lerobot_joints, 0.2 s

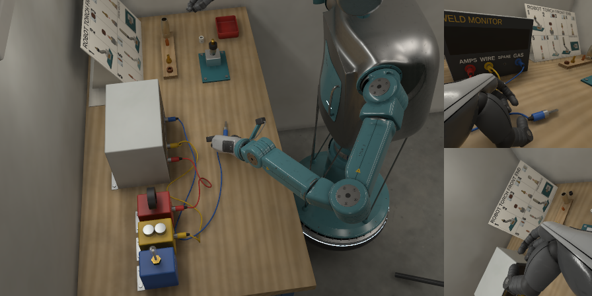R joints 92 21 -40 115 42 -110 162, 565 -74 375, 67 70 -24, 47 -66 -59, 13, tips 17 27 106, 17 67 108, 6 43 74. L joints 67 61 -75 115 66 -29 63, 501 130 32, -9 -69 -72, -99 14 0, 13, tips 17 -27 106, 18 -67 108, 7 -43 74. Torso joints 251. Base. Camera 579 1054 1244, -4 -59 -80, -99 11 -3
{"right_j1.pos": 91.9, "right_j2.pos": 20.8, "right_j3.pos": -40.4, "right_j4.pos": 114.7, "right_j5.pos": 42.5, "right_j6.pos": -110.2, "right_j7.pos": 161.5, "right_grip.pos": 14, "right_thumb_x.pos": 17.3, "right_thumb_y.pos": 27.0, "right_thumb_z.pos": 106.5, "right_index_x.pos": 17.2, "right_index_y.pos": 67.0, "right_index_z.pos": 107.7, "right_middle_x.pos": 5.8, "right_middle_y.pos": 43.1, "right_middle_z.pos": 74.2, "left_j1.pos": 67.3, "left_j2.pos": 61.2, "left_j3.pos": -75.2, "left_j4.pos": 114.9, "left_j5.pos": 65.9, "left_j6.pos": -28.7, "left_j7.pos": 62.8, "left_grip.pos": 14, "left_thumb_x.pos": 17.3, "left_thumb_y.pos": -26.8, "left_thumb_z.pos": 106.0, "left_index_x.pos": 17.6, "left_index_y.pos": -67.0, "left_index_z.pos": 107.8, "left_middle_x.pos": 6.6, "left_middle_y.pos": -43.3, "left_middle_z.pos": 74.4, "t1.pos": 250.9, "forward.pos": 0.0, "left.pos": 0.0, "turn_left.pos": 0.0}

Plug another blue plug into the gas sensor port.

{"right_j1.pos": 91.9, "right_j2.pos": 20.8, "right_j3.pos": -40.4, "right_j4.pos": 114.7, "right_j5.pos": 42.5, "right_j6.pos": -110.2, "right_j7.pos": 161.5, "right_grip.pos": 14, "right_thumb_x.pos": 17.3, "right_thumb_y.pos": 26.9, "right_thumb_z.pos": 106.5, "right_index_x.pos": 16.9, "right_index_y.pos": 66.9, "right_index_z.pos": 107.5, "right_middle_x.pos": 5.7, "right_middle_y.pos": 43.2, "right_middle_z.pos": 74.4, "left_j1.pos": 67.8, "left_j2.pos": 56.9, "left_j3.pos": -74.3, "left_j4.pos": 117.7, "left_j5.pos": 54.2, "left_j6.pos": -38.9, "left_j7.pos": 71.2, "left_grip.pos": 14, "left_thumb_x.pos": 17.3, "left_thumb_y.pos": -26.9, "left_thumb_z.pos": 106.0, "left_index_x.pos": 17.6, "left_index_y.pos": -67.1, "left_index_z.pos": 107.7, "left_middle_x.pos": 6.6, "left_middle_y.pos": -43.3, "left_middle_z.pos": 74.5, "t1.pos": 250.9, "forward.pos": 0.0, "left.pos": 0.0, "turn_left.pos": 0.0}
